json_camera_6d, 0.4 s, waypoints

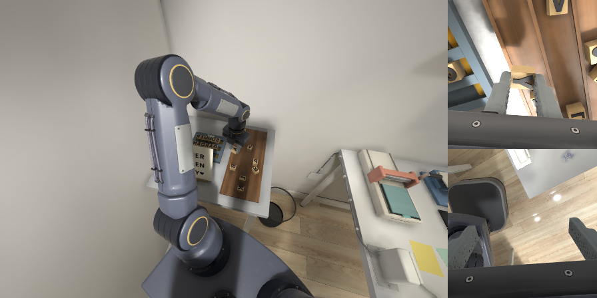R 530 200 159, 0 62 79, 81 46 -36, 110. L 51 -2 770, 0 62 79, 79 48 -38, 27. Base. Head 36 52. Camera 1483, 0 -62 -79
{"right": {"position": [0.530, 0.200, 0.159], "rotation": [0.589, -0.636, 0.499, 0.808, 0.464, -0.362], "gripper": 0.110}, "left": {"position": [0.051, -0.002, 0.770], "rotation": [0.610, -0.623, 0.489, 0.792, 0.478, -0.380], "gripper": 0.027}, "base": [0.000, 0.000, 0.000], "head": [0.630, 0.907]}

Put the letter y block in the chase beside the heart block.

{"right": {"position": [0.530, 0.200, 0.158], "rotation": [0.589, -0.637, 0.498, 0.808, 0.464, -0.362], "gripper": 0.110}, "left": {"position": [0.031, -0.006, 0.773], "rotation": [0.349, -0.741, 0.574, 0.937, 0.274, -0.215], "gripper": 0.023}, "base": [0.000, 0.000, -0.001], "head": [0.628, 0.907]}
